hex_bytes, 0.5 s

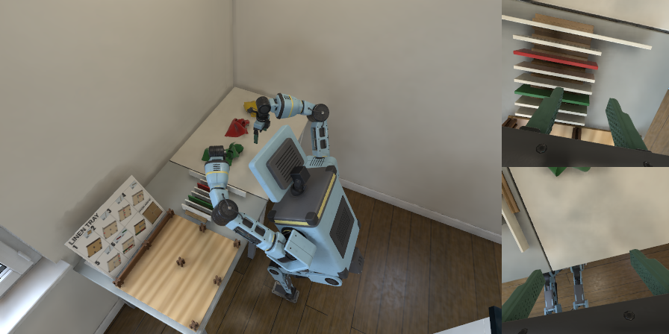R 97 1071 1134, 0 100 0, 45 0 89, 110. L -129 1184 900, 0 100 0, 89 0 -45, 56. Base. Camera 2191, 3 77 64, 100 -4 0

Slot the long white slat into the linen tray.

8008008008008008000008D67458F680E7FD3598DF800800800
